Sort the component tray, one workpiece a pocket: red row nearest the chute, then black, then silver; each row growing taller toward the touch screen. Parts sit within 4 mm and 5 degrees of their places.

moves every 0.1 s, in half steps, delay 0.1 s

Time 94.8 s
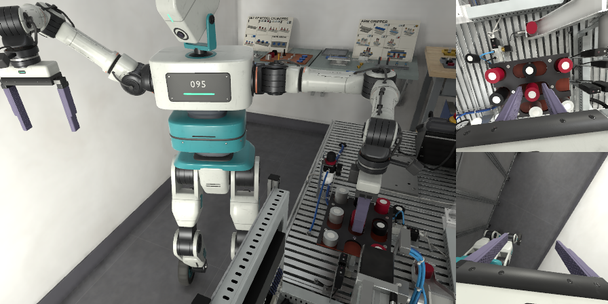C531 R378590437500600500401500513128e359531509 L579647401500600500457500410053e608580471

L521450488
L539472480
L552494473
L547504477
L533506484
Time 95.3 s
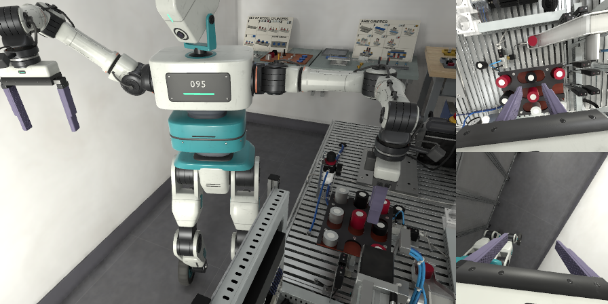C531 R378590437500600500401500513128e359531509 L587638397500600500457500410053e607578469

L517504493
hold
hold
hold
L498518501
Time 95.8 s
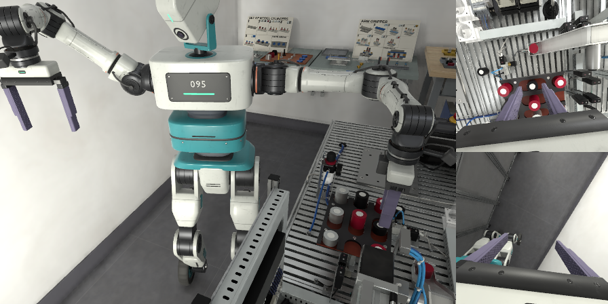C531 R378590437500600500401500513128e359531509 L592639395500600500457500410053e606578468

L497538500
L499544498
L499538498500500500471
L500524500
L500510500
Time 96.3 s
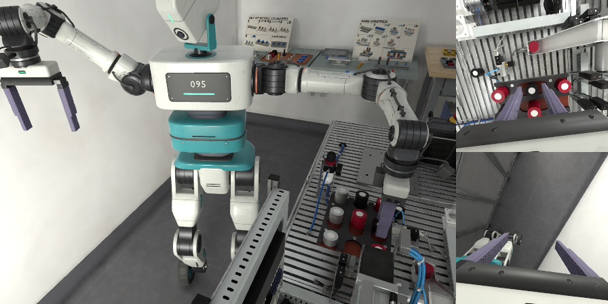C531 R378590437500600500401500513128e359531509 L591648395500600500457500410053e606580468

L500502500
hold
hold
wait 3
L500476500
L497450500e497482500
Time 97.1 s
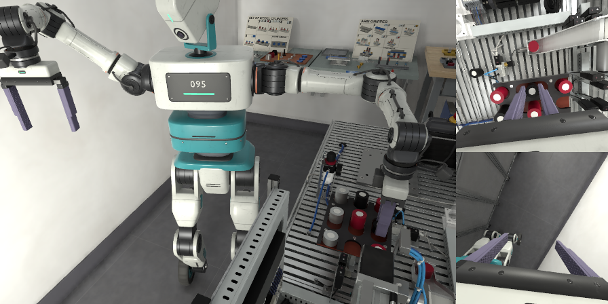C531 R378590437500600500401500513128e359531509 L591648395500600500457500410033e607580469

L485436493
L472440485
L453464472
L438490460
L430510456
